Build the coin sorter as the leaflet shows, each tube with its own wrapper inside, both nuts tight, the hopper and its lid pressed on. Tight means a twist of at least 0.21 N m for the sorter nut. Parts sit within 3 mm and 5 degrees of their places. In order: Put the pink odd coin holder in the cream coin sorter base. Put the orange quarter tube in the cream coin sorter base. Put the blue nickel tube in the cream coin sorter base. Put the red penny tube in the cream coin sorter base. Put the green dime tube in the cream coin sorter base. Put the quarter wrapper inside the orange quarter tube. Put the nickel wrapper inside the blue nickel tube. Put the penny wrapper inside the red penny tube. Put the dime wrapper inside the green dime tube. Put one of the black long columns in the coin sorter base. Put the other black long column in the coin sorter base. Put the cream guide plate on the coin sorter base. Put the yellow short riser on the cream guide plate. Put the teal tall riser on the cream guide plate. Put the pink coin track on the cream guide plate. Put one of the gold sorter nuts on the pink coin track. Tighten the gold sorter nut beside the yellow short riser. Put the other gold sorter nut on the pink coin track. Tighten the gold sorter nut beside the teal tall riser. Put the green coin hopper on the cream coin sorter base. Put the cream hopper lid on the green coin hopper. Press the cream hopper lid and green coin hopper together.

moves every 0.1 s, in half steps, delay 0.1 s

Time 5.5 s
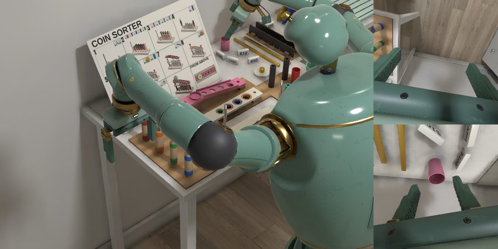C540 R533791729461591517459500409056e615747681 L466747529499600499424499435110e511693473

R485536506
R485536506
R486528504
R492518501
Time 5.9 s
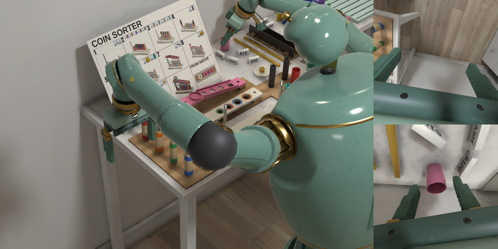C540 R529799730461591516459498409056e609751679 L466747529499600499424499435110e511693473

R496510500
hold
hold
R502498500500500500497
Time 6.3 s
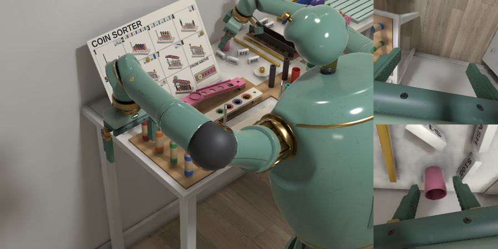C540 R528802731461591516459499409056e607752678 L466747529499600499424499435110e511693473

hold
R500498500500500500497
R500498500
R500498500500500500497
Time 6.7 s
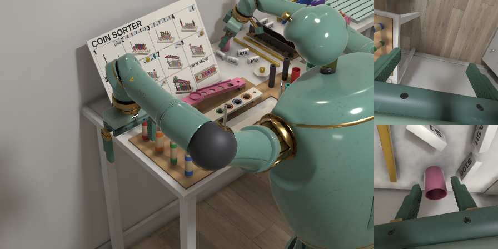C540 R528802731461591516459499409050e607752678 L466747529499600499424499435110e511693473

hold
R502498500500500500497
hold
R500498500500500502497
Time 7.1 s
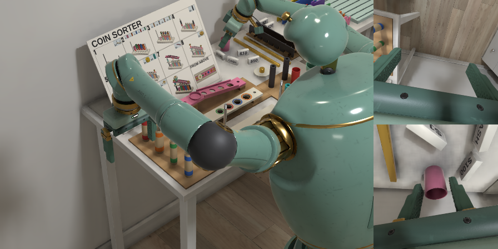C540 R528801731461591516459499409044e607752678 L466747529499600499424499435110e511693473

hold
R502500498500500500497
hold
R500500500500500500497
